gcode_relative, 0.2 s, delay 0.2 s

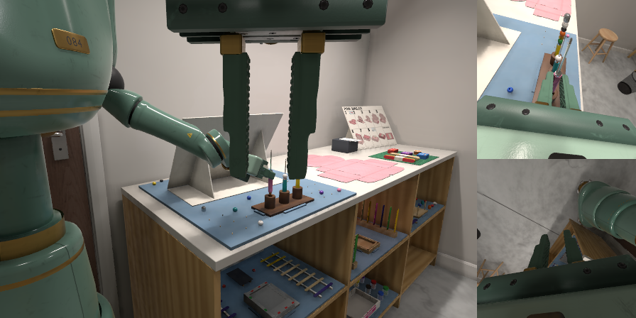R 417 -169 1102, 0 0 -100, -100 -8 0, 26. L 374 421 920, 58 67 -46, 76 -65 0, 13. Base. Camera 430 -345 1142, -18 96 -23, 98 18 0

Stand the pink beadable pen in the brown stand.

T2 G91 G1 X0.4 Y0.1 Z-4.6 A0.0 B0.0 C0.0 S8.8
